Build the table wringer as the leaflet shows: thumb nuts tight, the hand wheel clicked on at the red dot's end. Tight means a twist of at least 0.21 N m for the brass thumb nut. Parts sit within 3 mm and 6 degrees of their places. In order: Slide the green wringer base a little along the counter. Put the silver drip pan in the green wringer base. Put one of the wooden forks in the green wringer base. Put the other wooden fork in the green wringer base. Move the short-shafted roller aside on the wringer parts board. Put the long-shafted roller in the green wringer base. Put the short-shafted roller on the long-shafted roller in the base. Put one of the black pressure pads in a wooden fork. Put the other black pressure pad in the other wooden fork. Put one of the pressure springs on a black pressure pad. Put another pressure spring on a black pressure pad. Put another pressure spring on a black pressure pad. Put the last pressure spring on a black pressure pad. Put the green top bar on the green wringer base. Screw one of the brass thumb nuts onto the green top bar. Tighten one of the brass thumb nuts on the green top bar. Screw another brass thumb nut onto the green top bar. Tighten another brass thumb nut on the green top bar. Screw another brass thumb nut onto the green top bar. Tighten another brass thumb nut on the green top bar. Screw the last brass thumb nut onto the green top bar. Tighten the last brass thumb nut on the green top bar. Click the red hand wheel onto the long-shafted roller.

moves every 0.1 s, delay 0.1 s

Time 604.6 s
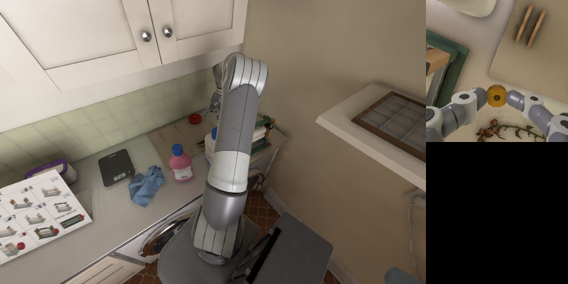C550 R523665438502600497414503551021t500476675i530601674m500521677r470595677e528555348 E451549

R550485505500474500500e527505495
R551485504501474500500
R552486503501474500500
R551486503500474500500
R551486503500474501500
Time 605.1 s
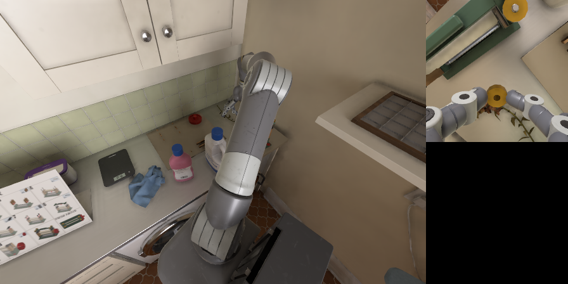C550 R552657441502600499400502503021t500476675i530601674m500521677r470595677e542559346 E451549

R551488503500474501500
R552489502500474500500
R548494502500476500500
R543499502500479500500
R529508501500485500500
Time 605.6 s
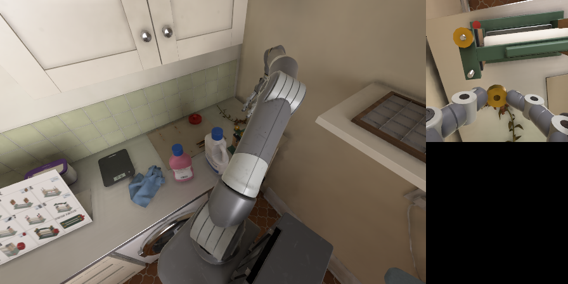C550 R579652443501600500410500456021t500476675i530601674m500521677r470595677e553569348 E451549

R514514500500493500500
R503510500
hold
R500499500500500499500
R500499500
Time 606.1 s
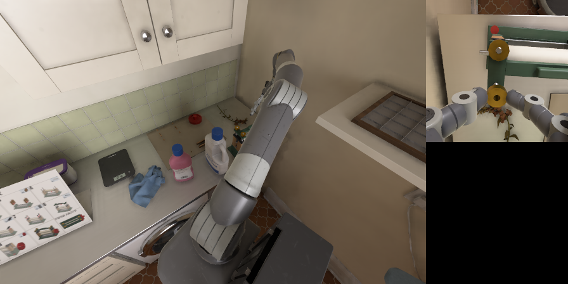C550 R585656443500600500415500447021t500476675i530601674m500521677r470595677e555572349 E451549

hold
hold
hold
R500501501499500501500
R499502503497500501500
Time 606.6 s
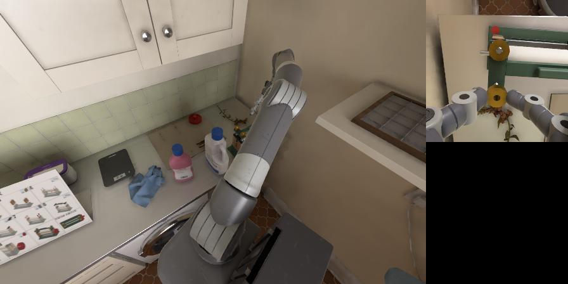C550 R585656443500600499415500447021t500476675i530601674m500521677r470595677e555573350 E451549

R499503503
R499503501
R501502499
R500502499
R500503501
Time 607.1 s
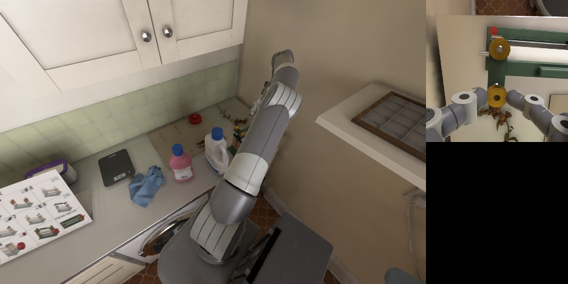C550 R585658444500600497415498447021t500476675i530601674m500521677r470595677e554576352 E451549

R500503501
hold
R500501499
hold
hold
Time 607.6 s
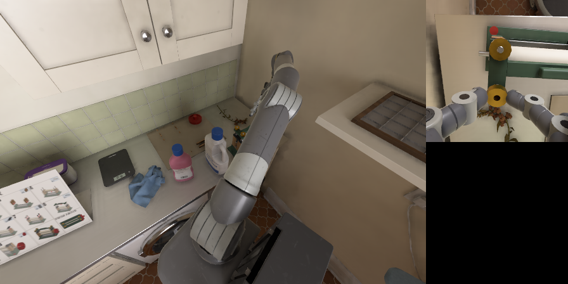C550 R585659444500600497415498447021t500476675i530601674m500521677r470595677e554576352 E451549

R500503499502500501500
R500505499503500502500
R500505499
R500503500
R500502500
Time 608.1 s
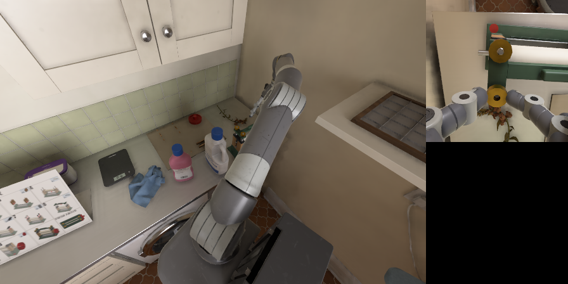C550 R585661444498600499415498447021t500476675i530601674m500521677r470595677e556575350 E451549

R500501500
hold
Rt500507498i500498500m500490497
Rt500507498
Ri500498501m500489496
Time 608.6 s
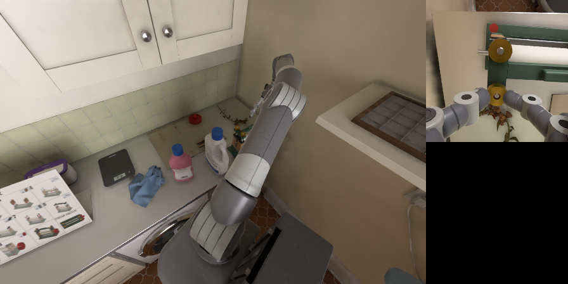C550 R585661444498600500415498447015t500480674i530598675m500518677r470595677e556575351 E451549

R500501500500500501500i500496502m500488496
R501502501498505504500
R501503501496512506500
R501503501497521504500t500507498
R500502500499529501500
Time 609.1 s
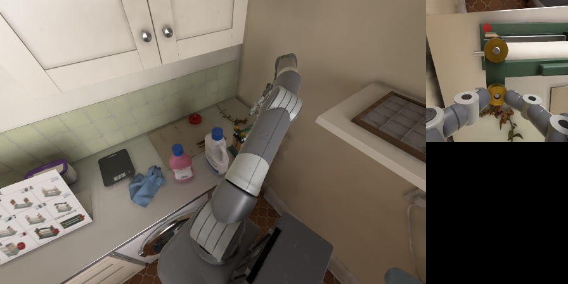C550 R585661444492600497407491464016t500480675i530595676m500519677r470595677e556581353 E451549

R499502499500536499500e494486498
R499503500500541498500e483481500
R499502500499544497500
R499502500499545496500
R499502500498545496500
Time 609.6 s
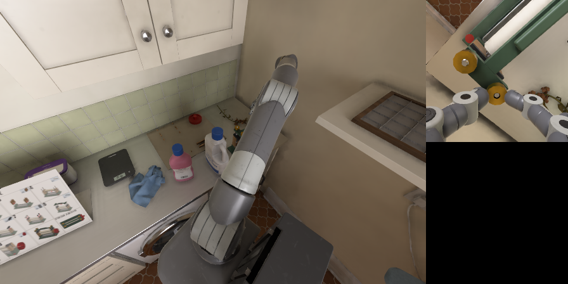C550 R586660443496600501408496539019t500478675i530595676m500520677r470595677e550572352 E451549

R499502500498546498500
R499502500499548499500
R499502499500548500500
R499502499500549500500
R499502500500549500500
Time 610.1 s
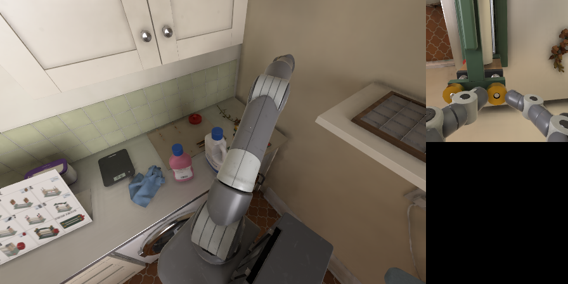C550 R585660442499600501475499597020t500477676i530595676m500520678r470595677e544569354 E451549

R499503500500550500500
R499503499500551500500
R498503500500551500500
R498502500500551500500
R498502500500551500500
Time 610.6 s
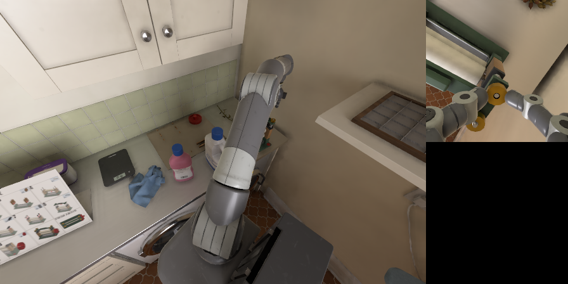C550 R585660442501600501566499575020t500477676i530595676m500520678r470595677e537569356 E451549

R498503501500551500500
R498503501500552500500
R498502501500553500500
R498502501500553500500
R498503501500553500500
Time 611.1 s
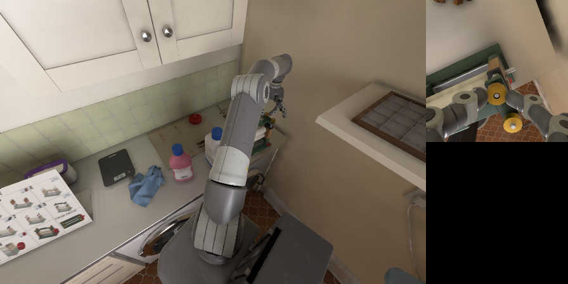C550 R584660442501600500599499485020t500477676i530595676m500520678r470595677e531572360 E451549

R499503501500553500500
R499503501500553500500
R499503501499553499500
R499503502497554498500
R500503502495554498500
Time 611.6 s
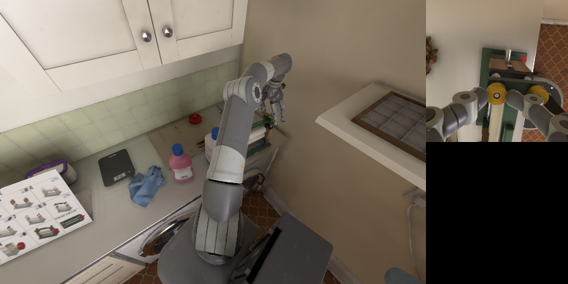C550 R583661443502600497539496408020t500477676i530595676m500520678r470595677e528579364 E451549

R500503502495555500500
R501504502497555501500
R501504501498555500500
R501503500499551500500
R501503500500543500500
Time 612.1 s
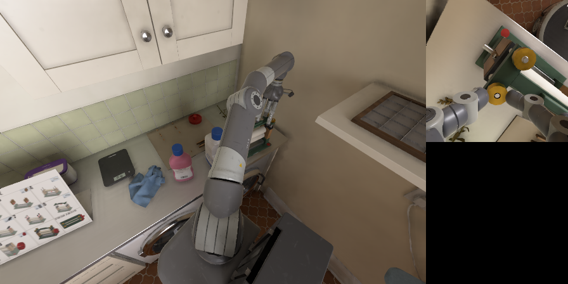C550 R584661444495600493441491420020t500478675i530595676m500521678r470595677e533589367 E451549

R500503499500532501500
R500503499500516501500
hold
R499503500500501500500
hold
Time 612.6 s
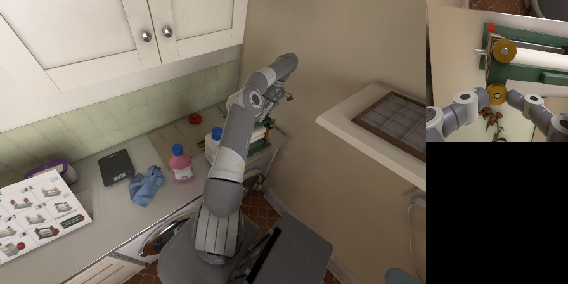C550 R585661444493600495420491440020t500478675i530595676m500521678r470595677e532589367 E451549

hold
R500503499499498500500t500506498m500490497
R500502499500495500500t500501499m500497499
R500500499501487499500t500499500m500501500
R499498498503476497500t500498500m500502500
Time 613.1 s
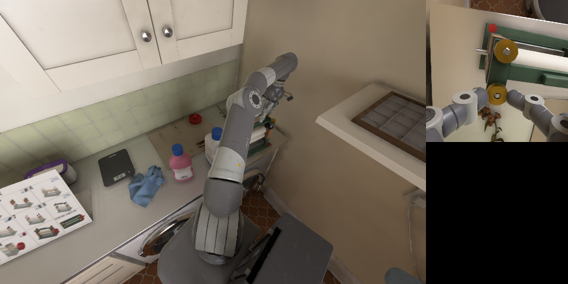C550 R585661444494600495427492432023t500476675i530595676m500522678r470595677e531588367 E451549

R499497499504463497500t500497500m500503500
R498497499504452497500t500496500m500503500
R500498499503447498500t500497500
R500499500501447500500i500511494m500502500r500511494
R500500500500447500500i500517491r500517491
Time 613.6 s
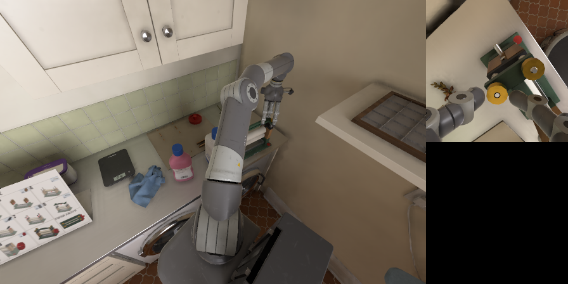C550 R584660443500600499507499400031t500472676i530597676m500526678r470597676e527579364 E451549

R500500500500447500500t500499500i500520488r500517490
R499499499500447500500i500516489r500516489
R499499499500447500500i500513490r500512491
R500500499500447500500i500509493r500510492
R501500500500447500500i500505495r500506495
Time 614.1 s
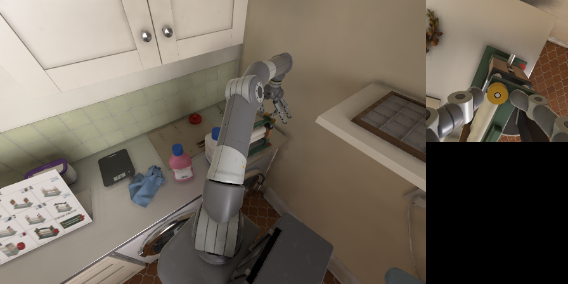C550 R583660442501600500589499455032t500471676i530622659m500527678r470622660e530574361 E451549

R500500500500447500500i500502498
R500499500500447500500i500501499r500503497
R500499500500448500500i500503497r500501498
R500500499500449500500i500505496r500501499
R500500499500450500500r500503497
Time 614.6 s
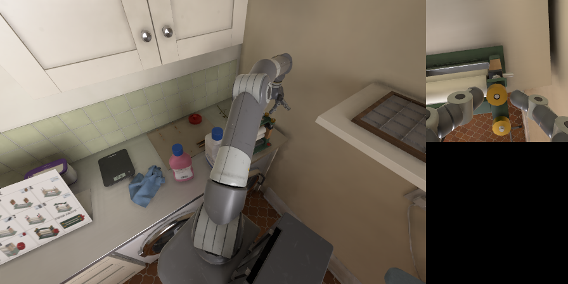C550 R584660442501600501585499553032t500471676i530622659m500527678r470621660e535570357 E451549

R500499499500450500500i500503497r500503497
R500500500500449500500r500504496
R500500500500449500500
R501500500500451500500r500503497
R501499500500452500500
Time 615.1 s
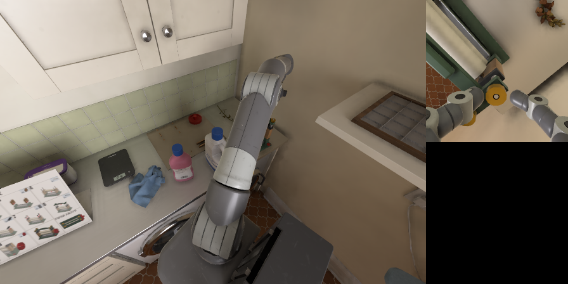C550 R585660442500600502504498600032t500471676i530625657m500527678r470621660e541568354 E451549

R500500500500452500500
R500500500500452500500
R500500500499452500500r500503497
R500500500499452500500
R500501500500453500500
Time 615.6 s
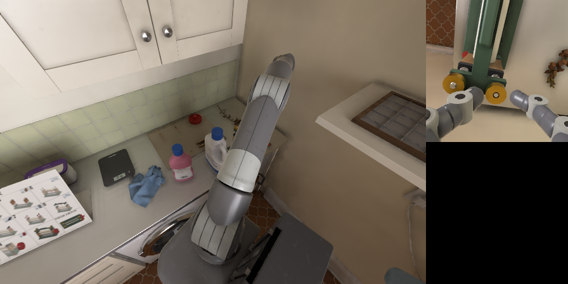C550 R585660442499600500422499562032t500471676i530625656m500527678r470619662e546570353 E451549

R500502500500459500500r500503497
R500503499500468500500
R500503500500478502500r500506495
R500503500501487503500r500507494
R501503500501494504500r500505496
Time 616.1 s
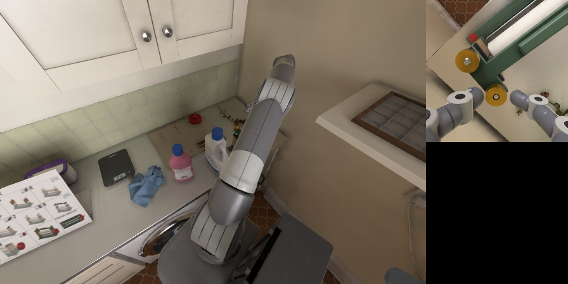C550 R585661443497600500401497511032t500471676i530625656m500527678r470622660e550572352 E451549

R500502499500497504500r500503497
R500501500
hold
hold
Rm500499500
R500500499500501500500t500509500m500495500
